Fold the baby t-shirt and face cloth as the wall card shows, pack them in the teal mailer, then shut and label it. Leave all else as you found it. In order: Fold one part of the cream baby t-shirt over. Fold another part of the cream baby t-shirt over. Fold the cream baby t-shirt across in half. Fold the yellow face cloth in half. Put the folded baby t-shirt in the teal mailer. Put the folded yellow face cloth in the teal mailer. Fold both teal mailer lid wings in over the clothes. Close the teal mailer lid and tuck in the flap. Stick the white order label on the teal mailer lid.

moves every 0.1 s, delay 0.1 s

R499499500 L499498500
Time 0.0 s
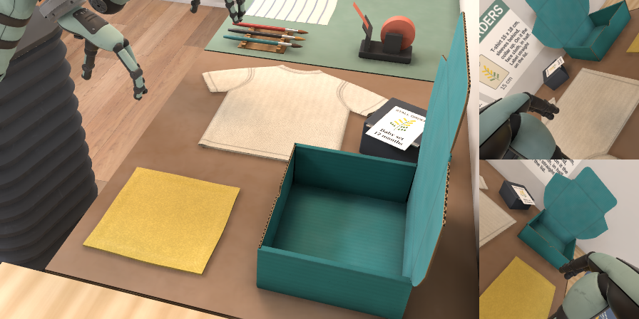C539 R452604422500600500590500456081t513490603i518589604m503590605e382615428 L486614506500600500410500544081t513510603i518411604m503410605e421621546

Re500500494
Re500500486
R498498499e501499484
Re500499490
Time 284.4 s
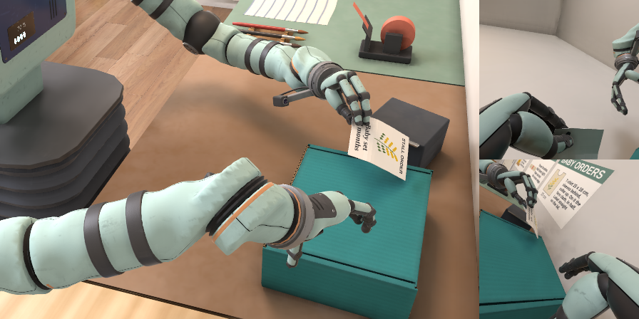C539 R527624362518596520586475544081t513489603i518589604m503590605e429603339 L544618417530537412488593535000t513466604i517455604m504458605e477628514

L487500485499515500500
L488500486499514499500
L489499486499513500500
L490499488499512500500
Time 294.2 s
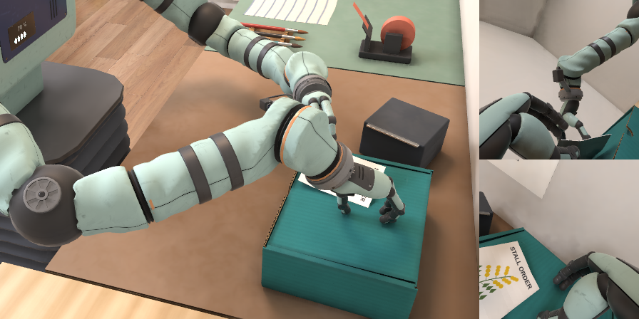C539 R545636389511596524598494481040t512513605i517565606m504566605e447604357 L531628416512551415493586550024t514481604i518444605m503445605e479626520

L497489517502493500500t499498500
L496491513501495501500t499498500
L497494506t500498500
Lt500498500
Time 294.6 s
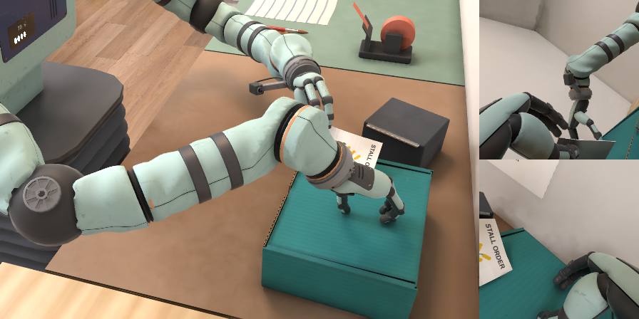C539 R545636389511596524598494481040t512513605i517565606m504566605e447604357 L531624424521553418487585552021t513479605i518444605m503445605e478624531

hold
hold
L499498501
hold
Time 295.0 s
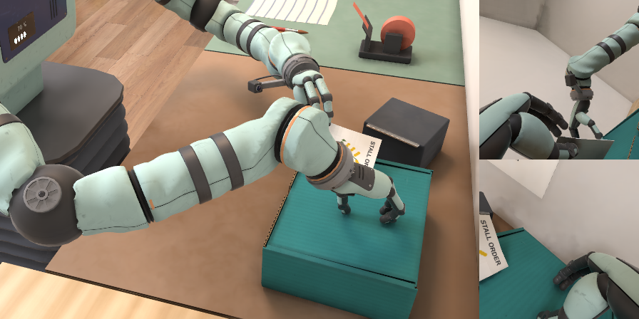C539 R545636389511596524598494481040t512513605i517565606m504566605e447604357 L531624424521553418487585552020t513477605i518444605m503445605e478624532

R498497499 Lt500499500i500505500m500504500
R498494498
R498492497 Li500506500m500504500
R497490496 Li500506500m500505500
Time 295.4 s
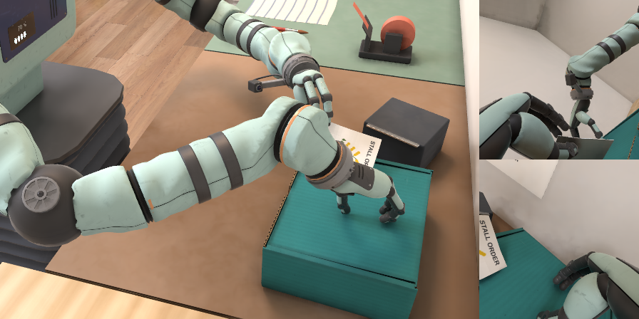C539 R545636388511597524598494481040t512513605i517565606m504566605e447604357 L531624424521553418487585552017t513476605i518447606m503447605e478624532

R497490496 Li500506500
R497490496 Li500506500m500505500
R496491495 Li500506500m500505500
R496491493 Lm500505500
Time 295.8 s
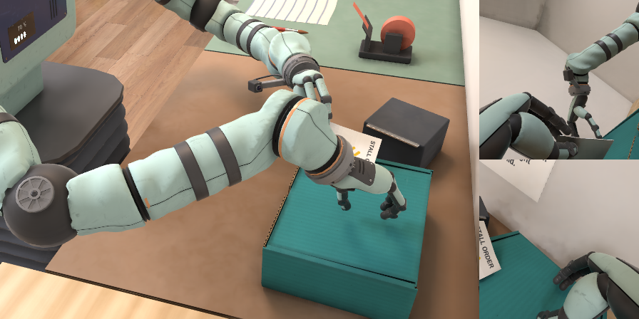C539 R544632387511596524598494481040t512513605i517565606m504566605e447602355 L531624424521553418487585552011t513476605i518454606m503452605e478624532

R496491492 Lt500497499m500500499
R495492491 Lt500494499i499503499m500499500
R495492490 Lm500499500
R495492490 Lt500495499i500501499m500501500
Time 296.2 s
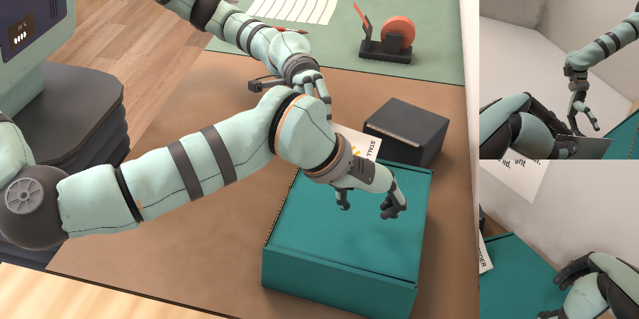C539 R543629383511597524598494481040t512513605i517565606m504566605e445601352 L531624424521553418487585552003t513473604i518460605m503455605e478624532

R496493492
R496495493 Li500501500m500502500
R497496496 Lt500496499
hold
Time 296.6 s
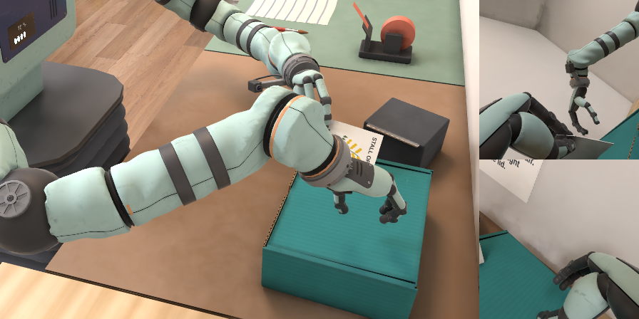C539 R541627379511597524598494481040t512513605i517565606m504566605e444600350 L531624424521553418487585552000t513471604i518462604m503456605e478624532

Li500502499
Lt500498500
hold
hold
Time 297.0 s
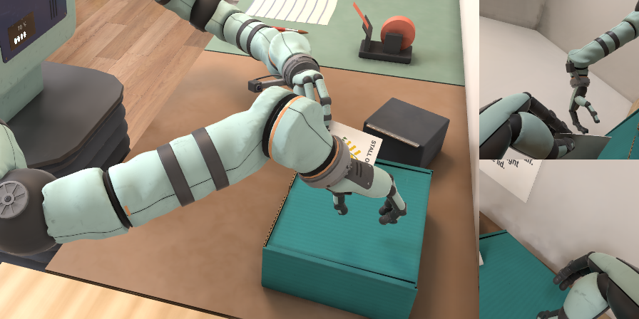C539 R541626378511597524598494481040t512513605i517565606m504566605e444600350 L531624424521553418487585552000t513470604i518460605m503457605e478624532

hold
L499498499
hold
hold
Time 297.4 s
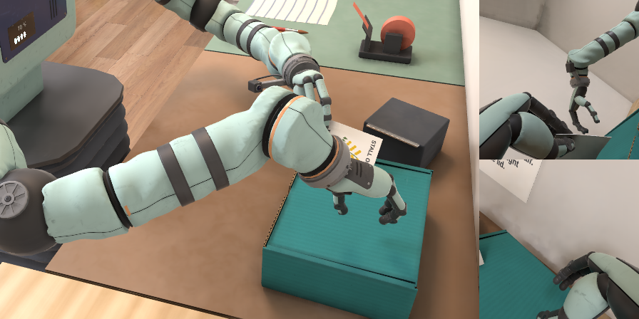C539 R541626378511597524598494481040t512513605i517565606m504566605e444600350 L531624424521553418487585552000t513470604i518460604m503457605e478624531

hold
L499497499499500499500
L499495497498500499500
L500493496497500499500
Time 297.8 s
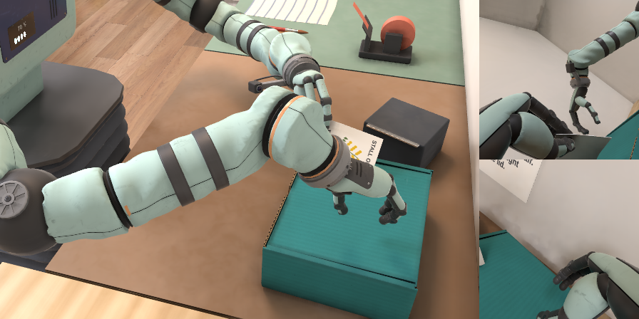C539 R541626378511597524598494481040t512513605i517565606m504566605e444600350 L531623423521552417487585551000t513470604i518460604m503457605e478624531

L500492495496500499500
L500493494496500499500
L500493493496500499500
L500494493496500499500
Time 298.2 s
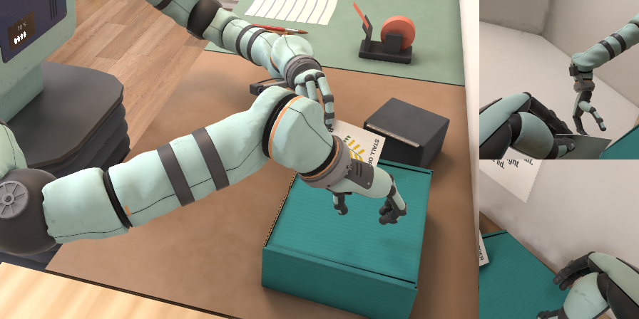C539 R541626378511597524598494481040t512513605i517565606m504566605e444600350 L531621420522547415489588546000t513470604i518460604m503457605e477626527

L500496492497500499500
L501497490497500499500t501497499m500501499
L502498487497500499500
L502498483
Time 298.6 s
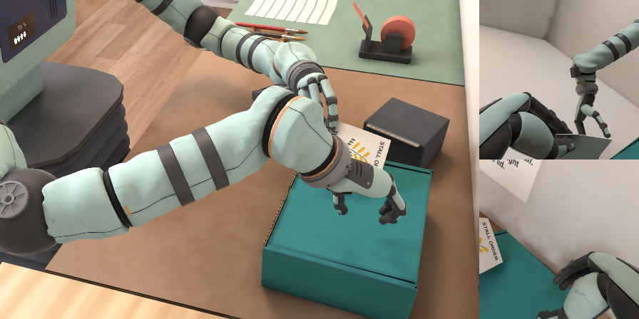C539 R541626378511597524598494481040t512513605i517565606m504566605e444600350 L532620416522543412490590542000t513470604i518460605m503457605e476628521

L502498481498500500500
L503499480497501500500
L503498479498500499500
L503498481499500499500
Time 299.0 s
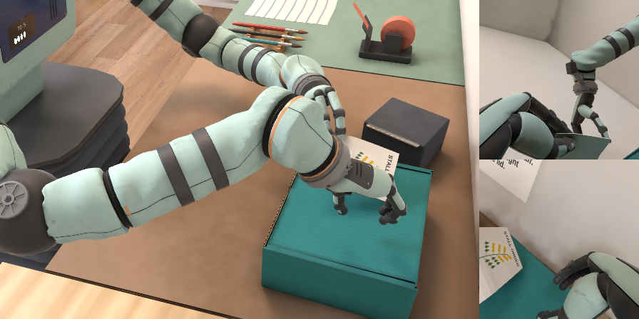C539 R541626378511597524598494481040t512513605i517565606m504566605e444600350 L534620408521540411491592539000t513470604i518460605m503457605e477629511

L502499484499500499500
L501499488499500500500
L500498492
L499499496
